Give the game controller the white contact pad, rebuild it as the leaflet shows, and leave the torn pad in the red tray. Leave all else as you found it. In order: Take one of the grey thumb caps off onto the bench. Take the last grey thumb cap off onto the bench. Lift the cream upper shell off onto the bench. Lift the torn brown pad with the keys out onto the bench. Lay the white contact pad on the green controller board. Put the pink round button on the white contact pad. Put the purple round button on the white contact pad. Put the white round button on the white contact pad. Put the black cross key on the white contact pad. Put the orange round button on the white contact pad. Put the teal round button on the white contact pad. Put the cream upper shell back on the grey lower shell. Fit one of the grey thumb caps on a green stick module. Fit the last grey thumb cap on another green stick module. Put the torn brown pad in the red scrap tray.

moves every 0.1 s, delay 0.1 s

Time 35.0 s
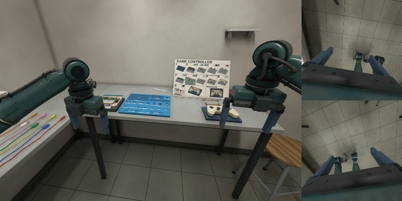C527 R571566333500600500597500477110e609543276 L447578346500600500597500476110e394555303 E514527

hold
B502499500
B508495502
B516491503
B525486504
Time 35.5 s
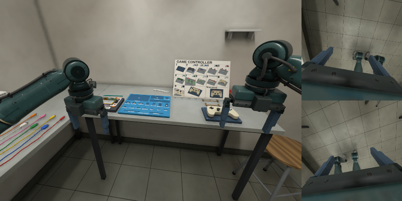C527 R571568334501600500597500477110e609544277 L447580346500600500597500477110e393556302 E514527

B532482506
B538479508
B544475509
B549472509
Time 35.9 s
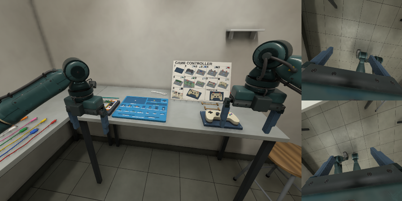C527 R574568333501600500597500477110e611544274 L450580345500600500597500477110e395557300 E514527

B554470510
B557469510
B558468511
B559467511
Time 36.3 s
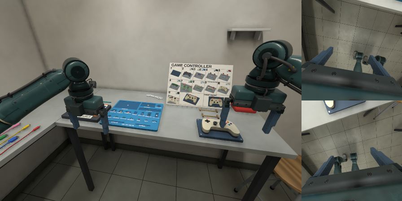C526 R573565338500600500598500478110e610542279 L448577349500600500598500478110e394554303 E514527

B559467511
B558468511
B555469511
B552471510
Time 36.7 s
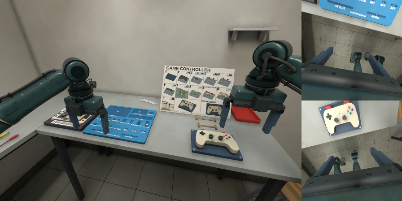C527 R571568332500600500597500476110e607544272 L447580346500600500597500476110e391557301 E514527

B547474509
B542477508
B536480507
B529484505
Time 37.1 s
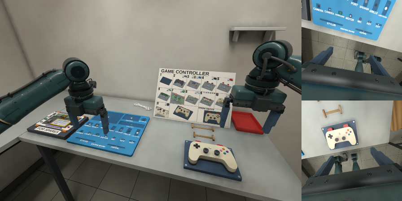C527 R573567337500600500597500476110e611543280 L449578351500600500597500476110e395555307 E514527

B521488504
B513492503
B506496501
hold
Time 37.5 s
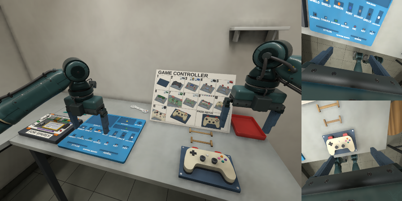C527 R569571332500600500597500477110e607547275 L445582345500600500597500477110e391559301 E514527

hold
hold
hold
E499501
E486509
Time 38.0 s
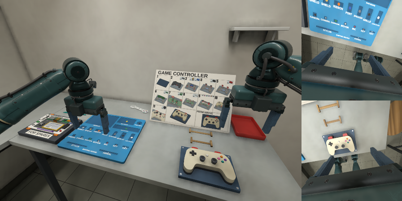C527 R568571332500600500597500477110e607547276 L444582345500600500597500477110e391559301 E514527

E464522
E447533
E448532
hold
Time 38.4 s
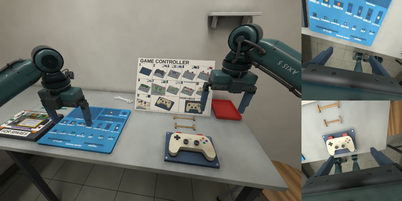C531 R558562337500600500599500489110e603539285 L433574335500600500599500488110e385551286 E505533

hold
hold
hold
hold
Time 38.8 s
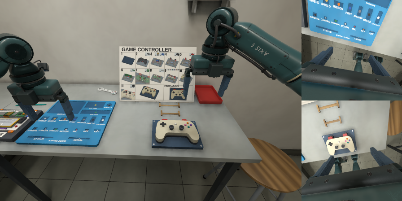C535 R542563346500600500600500499110e593540300 L419575331500600500600500499110e376552277 E500536

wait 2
R496501505503500500500
R492503511506500500500e498495501
R488504516509500500500e498491501
R485505520511500500500e497491501
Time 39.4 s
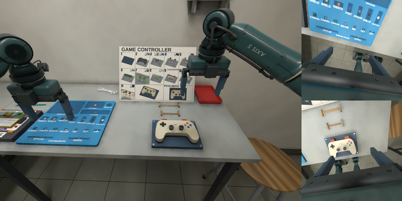C535 R540564350501600506600500499110e592539300 L418575331500600500600500499110e376552277 E500536

R483506522513500500500e495491502
R483506523513500500500
R483505523513500500500
R482506524513500501500
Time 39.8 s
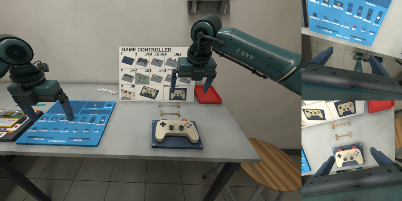C535 R532567361501596527600499499110e589536302 L418576331500600500600500499110e376552277 E500536

R482506523513500501500
R482506523513500500500
R482505521513500500500
R482504519513499500500
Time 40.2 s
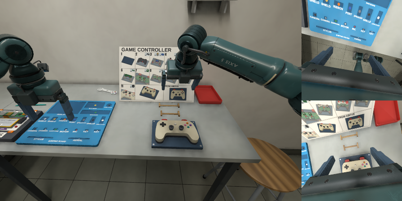C535 R525570370501590543600499499110e585538304 L418576331500600500600500499110e376552277 E500536

R483504519513500500500
R484504520513500500500
R484504521513500500500
R484504521513500500500
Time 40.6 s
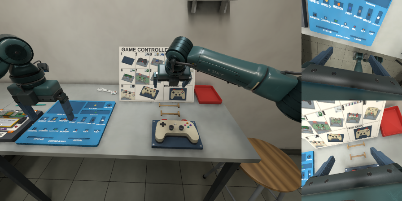C535 R517572379501580560600499499110e580540306 L418576331500600500600500499110e376552277 E500536

R487503517510500500500
R491503512507500500500
R496501506
hold
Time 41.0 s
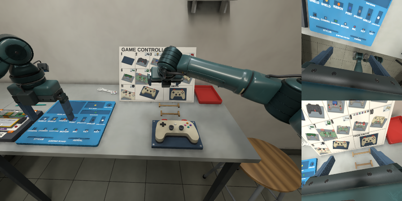C535 R512573386501571570600499499110e576542307 L418576331500600500600500499110e376552277 E500536

R500499500
hold
R500500499
R501502495498500501500
R502504490495501501500
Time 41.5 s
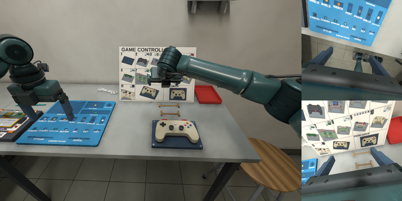C535 R512573385501572570600499499110e575542307 L418576331500600500600500499110e376552277 E500536

R504506484491503501500
R505507479488503501500
R505509478488503501500
R504510477488504501500
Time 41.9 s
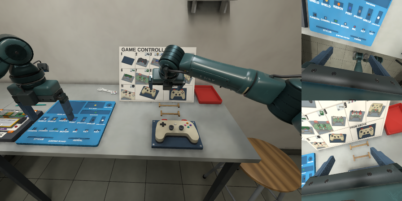C535 R514576378502581559600501495110e577542307 L418576331500600500600500499110e376552277 E500536

R504510476487504502500
R505508475487503502500
R505508474487503501500
R504509474487504501500
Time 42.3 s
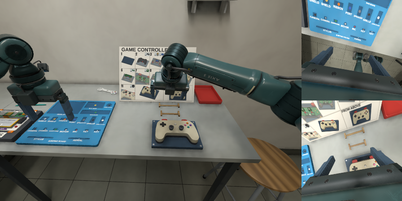C535 R516580365503591540599502489110e579543306 L418576331500600500600500499110e376552277 E500536

R504508475487504501500
R505507476487503502500
R504507476487503502500
R504507476487503501500
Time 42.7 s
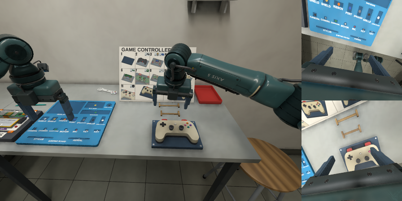C535 R518583356502597524599502484110e581544306 L418576331500600500600500499110e376552277 E500536

R503506475487503501500
R502506474488503501500
R502505479490503501500
R503503485493502501500
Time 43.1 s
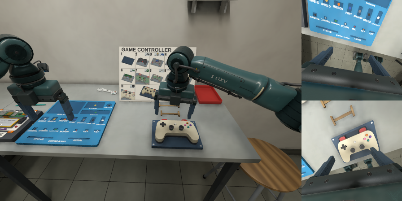C535 R519586344500600504598500479110e583547305 L418576331500600500600500499110e376552277 E500536

R502502492496501501500
hold
hold
hold
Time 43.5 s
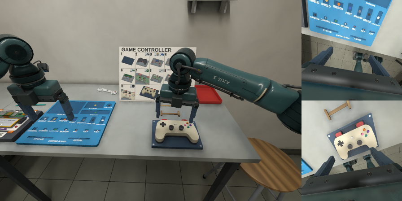C535 R520587342500600501597501478110e584547304 L418576331500600500600500499110e376552277 E500536

R500500500500504500497
R500501501500508500492
R500502501500510500500
R500502501500512500494
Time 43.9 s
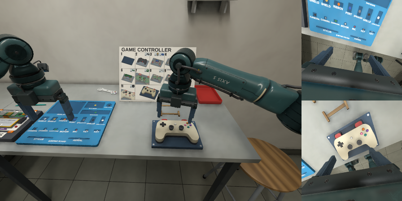C535 R520587342500600501595501470102e584547304 L418576331500600500600500499110e376552277 E500536

R500503501500514500500
R500503501500514500495
R499502500500513500500
R499501500500513500495
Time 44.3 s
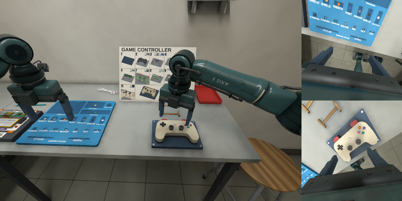C535 R520588342500600501587500451091e584548304 L418576331500600500600500499110e376552277 E500536

R500501500500514500500
R500501501500514500494
R500501501500514500500
R499502500500514500495
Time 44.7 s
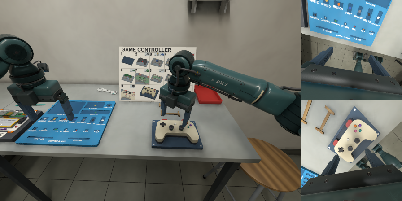C535 R519589343500600501575500434080e583549304 L418576331500600500600500499110e376552277 E500536

R499502500500514500500
R499501501500513500495
R500501502500513500500
R499502501500514500495
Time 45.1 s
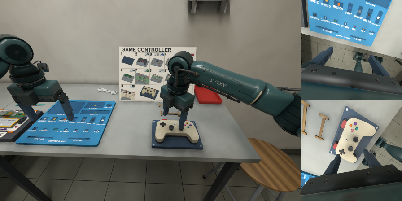C535 R519589343500600501559500419070e583549305 L418576331500600500600500499110e376552277 E500536

R499503500500514500500
R500503500500513500494e501498500
R500502501499513500500
R500502501500514500495
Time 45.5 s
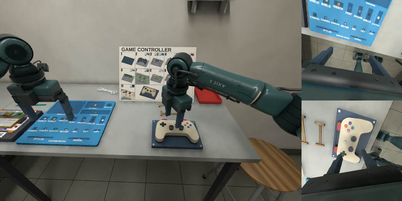C535 R519590343500600500538500408059e582549305 L418576331500600500600500499110e376552277 E500536

R500502500500514500500
R500501500500513500495
R500501501500514500500
R500502501500514500494
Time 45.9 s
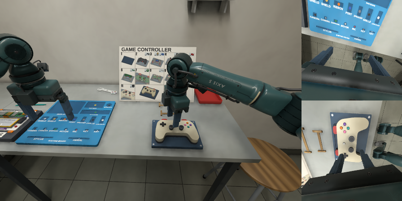C535 R519591343500600500521500402049e582549305 L418575331500600500600500499110e376552277 E500536

R500503500500513500500
R500502500500513500497
R500501501500511500500
R500501501500509500500
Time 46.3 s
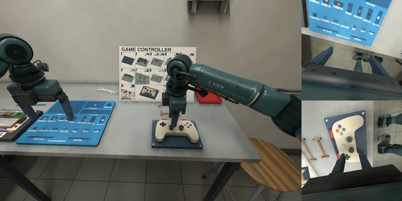C535 R519592344500600500500500400040e582550305 L418575331500600500600500499110e376552277 E500536

hold
R500500500500501500500
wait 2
R500503499500500500503
R500506499500500500496
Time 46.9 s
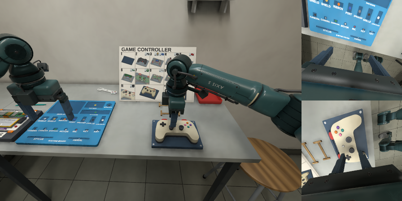C535 R519592344500600500494500400040e582550305 L418575331500600500600500499110e376552277 E500536

R500510500
R500513500500499500494
R500514500
R500514500500499500500
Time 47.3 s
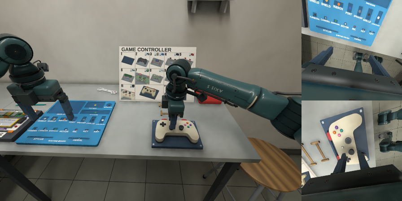C535 R519596344500600500495500400034e582552304 L418575331500600500600500499110e376552277 E500536

R499511500
R499508500
hold
R500501500500500500503
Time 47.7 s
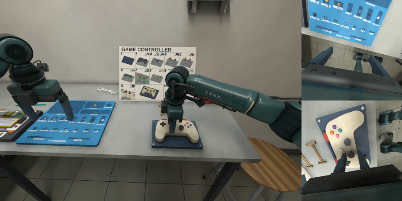C535 R519601343501600500496500400034e582554304 L418575331500600500600500499110e376552277 E500536

R500500500
hold
R500500500500500500496
hold
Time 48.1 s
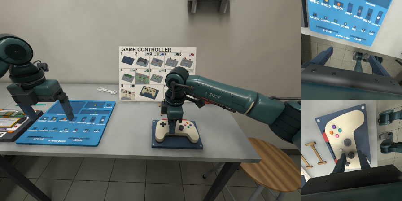C535 R519601344500600500495500400037e582554304 L418575331500600500600500499110e376552277 E500536

hold
hold
R500500500500500500492
hold
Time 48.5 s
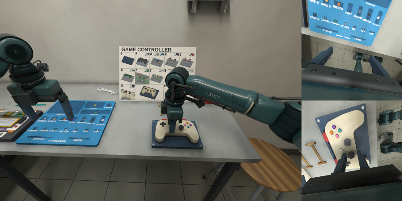C535 R519601344500600500495500400033e582554304 L418575331500600500600500499110e376552277 E500536

R500500500500500500492
hold
R500500500500500500492
hold
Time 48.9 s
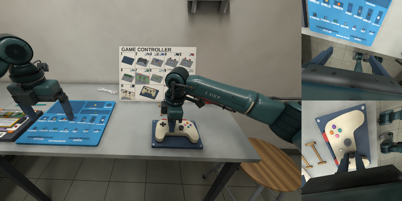C535 R519601344500600500495500400019e582554304 L418575331500600500600500499110e376552277 E500536

hold
hold
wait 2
R500499500
R500498500
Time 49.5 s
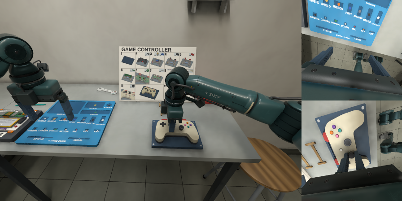C535 R519601344500600500495500400019e582554304 L418575331500600500600500499110e376552277 E500536

R500497500
R500496501
R499495501
R499495500
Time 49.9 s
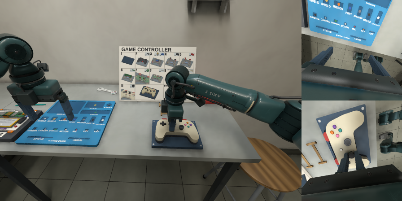C535 R519600344500600500495500400019e582554304 L418575331500600500600500499110e376552277 E500536

R500494500
R501492500
R501490501
R500489501
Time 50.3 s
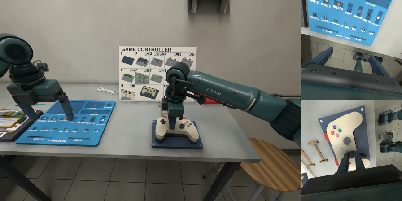C535 R519597344500600500496500400019e582553304 L418575331500600500600500499110e376552277 E500536

R500489500
R500491499
hold
R500498500
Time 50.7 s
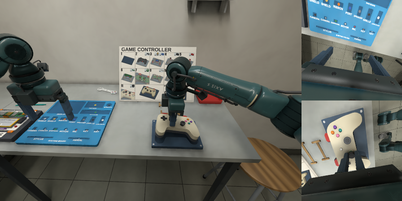C535 R519593344500600500495500400019e582551305 L418575331500600500600500499110e376552277 E500536

hold
hold
R500501500
R500503500
R500505500
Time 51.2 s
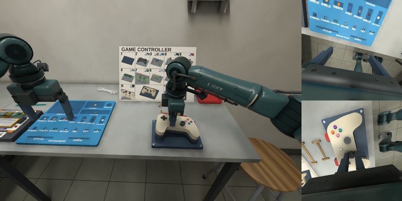C535 R519594344500600500496500400019e582551305 L418575331500600500600500499110e376552277 E500536

R499506500
R499507500
R500507500
R500506500
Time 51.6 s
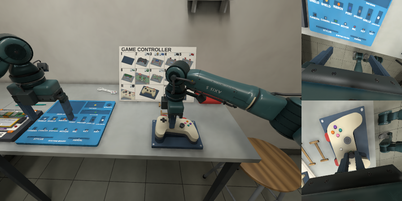C535 R519597344500600500496500400019e582552305 L418575331500600500600500499110e376552277 E500536

R500505500
R500504500
R500503501
R500502501
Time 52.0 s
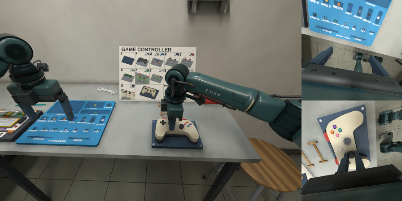C535 R519599344500600500496500400019e582553304 L418575331500600500600500499110e376552277 E500536

R500503500
R500503499
R501502500
R501502500
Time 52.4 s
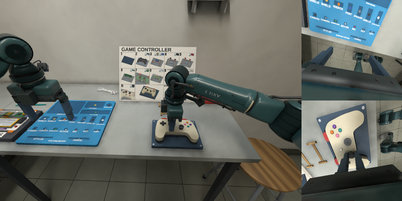C535 R519600344500600500496500400019e582554304 L418575331500600500600500499110e376552277 E500536

R501503500
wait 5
R501502499
hold
hold
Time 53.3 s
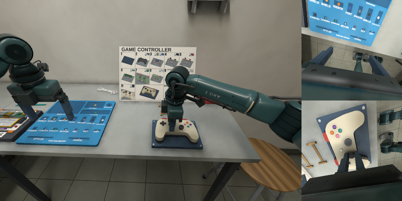C535 R519601344500600500496500400019e582554304 L418575331500600500600500499110e376552277 E500536

hold
R501500499
R501499498
R500498499
R500497500
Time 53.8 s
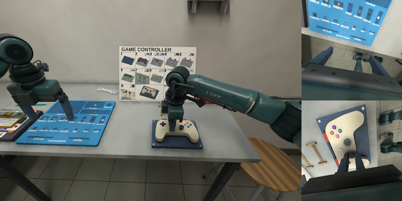C535 R519601344500600500495500400019e583554304 L418575331500600500600500499110e376552277 E500536

hold
R500499500
R499501500
R499502500
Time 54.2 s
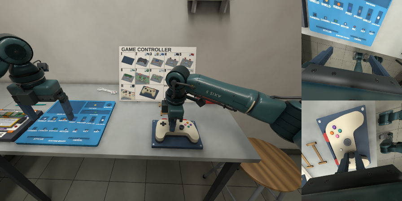C535 R519600343500600500495500400019e582554304 L418575331500600500600500499110e376552277 E500536

R500502499
hold
hold
R500501500
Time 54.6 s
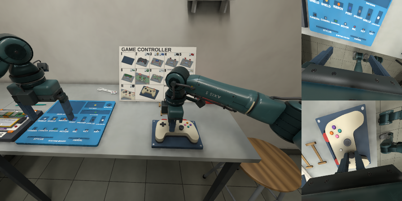C535 R519601343500600500496500400019e582554304 L418575331500600500600500499110e376552277 E500536

hold
hold
L505501501502503498496
L510502503503506497490e498498498
L514504504504508496500e498495498
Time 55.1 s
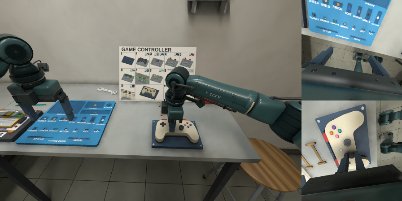C535 R519601343500600500495500400019e582554304 L419576331501600501600499497106e376552277 E500536

L516504506505510494494e497496496
L518505506506510493500
L520505505506510494494
L520505504506511494500
